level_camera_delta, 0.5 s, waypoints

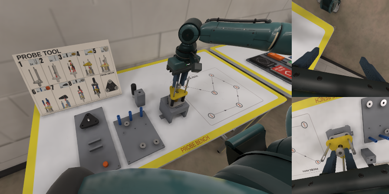R 136 363 431, 0 100 0, -90 0 -43, 22. L -433 391 -14, 0 100 0, -74 1 -68, 110. Base. Head -26 46. Camera 1359, 0 72 70, 100 0 0

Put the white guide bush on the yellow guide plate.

R500508500500500500478 B500500500
